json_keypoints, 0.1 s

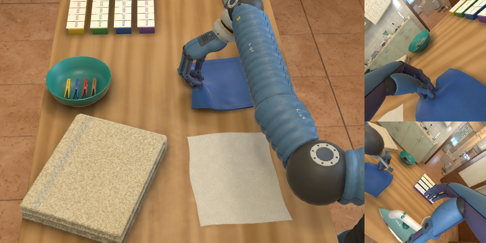R 540 -554 292, 0 0 -100, 100 0 0, 116, tips 15 -27 139, 23 111 142, 6 111 142, -11 112 137. L 737 -285 47, 2 0 -100, -98 -18 -2, 1, tips 15 -34 144, 23 -50 141, 5 -51 141, -10 -46 137. Camera 850 731 992, -5 -67 -74, -100 6 2
{"right": {"points": [540.0, -554.1, 412.4, 471.5, -553.8, 292.6, 607.7, -553.8, 292.2], "thumb": [15.0, -27.0, 138.7], "index": [23.0, 110.7, 142.2], "middle": [6.0, 111.0, 142.1], "ring": [-10.5, 111.5, 137.5]}, "left": {"points": [734.4, -285.8, 166.8, 726.7, -287.1, 46.6, 747.1, -283.3, 47.0], "thumb": [14.5, -34.4, 143.7], "index": [23.1, -49.6, 141.4], "middle": [5.4, -50.6, 141.4], "ring": [-10.0, -46.2, 137.4]}}

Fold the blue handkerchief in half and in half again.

{"right": {"points": [539.0, -553.7, 412.6, 470.7, -553.6, 292.7, 606.9, -553.7, 292.5]}, "left": {"points": [689.5, -292.1, 194.2, 696.9, -290.2, 74.0, 716.7, -286.5, 77.0], "thumb": [16.0, -49.5, 142.4], "index": [21.3, -42.3, 138.5], "middle": [5.3, -46.2, 139.6], "ring": [-10.0, -45.7, 137.4]}}
